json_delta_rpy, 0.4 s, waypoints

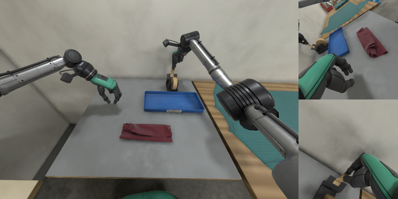R 778 -257 132, 5 0 -100, 99 -14 5, 0, tips 15 40 125, 16 52 126, 6 44 69, -10 40 61, -21 40 55. L 544 119 82, -9 0 -100, 1 100 0, 14, tips 15 -32 124, 23 -61 125, 6 -62 125, -10 -40 66, -22 -39 59. Base. Camera 178 -11 430, 71 -11 -69, -12 -99 3

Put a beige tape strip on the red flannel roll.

{"right": {"position": {"x": -4.7, "y": 1.1, "z": 4.6}, "rotation": {"roll": 0.2, "pitch": 1.5, "yaw": 0.1}, "thumb": {"thumb_x": 1.2, "thumb_y": 15.2, "thumb_z": -5.5}, "index": {"index_x": 2.2, "index_y": -13.4, "index_z": -5.5}, "middle": {"middle_x": 0.0, "middle_y": 0.0, "middle_z": -4.9}, "ring": {"ring_x": 0.0, "ring_y": 0.4, "ring_z": -3.4}, "little": {"little_x": -0.4, "little_y": 0.8, "little_z": -3.3}}, "left": {"position": {"x": -0.3, "y": -0.4, "z": -0.1}, "rotation": {"roll": 0.0, "pitch": -0.2, "yaw": 0.0}, "thumb": {"thumb_x": 0.0, "thumb_y": -0.1, "thumb_z": 0.0}, "index": {"index_x": 0.0, "index_y": -0.6, "index_z": -0.2}, "middle": {"middle_x": -0.2, "middle_y": -0.6, "middle_z": 0.2}, "ring": {"ring_x": 0.0, "ring_y": -0.1, "ring_z": 0.1}, "little": {"little_x": 0.6, "little_y": 0.0, "little_z": -0.3}}, "base": {"forward": -0.1, "left": 0.0, "turn_left": 0.0}}
